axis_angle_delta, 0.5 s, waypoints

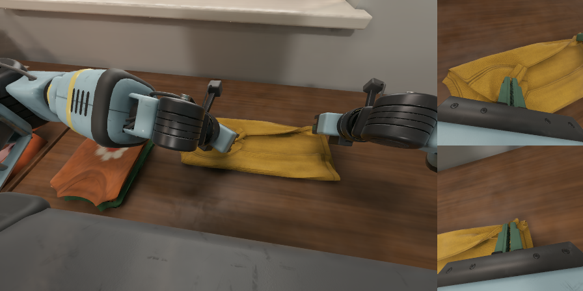R 556 -249 779, 61 0 -80, -1 -100 0, 4. L 493 22 786, 56 -33 -76, -51 -86 0, 4. Base. Head 8 57. Camera 236 10 1117, 54 8 -84, 14 -99 0

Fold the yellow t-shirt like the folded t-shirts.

right position: -0.9 0.0 0.1; rotation: 0.14 -0.99 0.01 0.5; gripper: 0.6
left position: -1.4 0.1 0.0; rotation: 0.10 -0.69 0.72 0.7; gripper: 0.5
head: -0.1 0.0
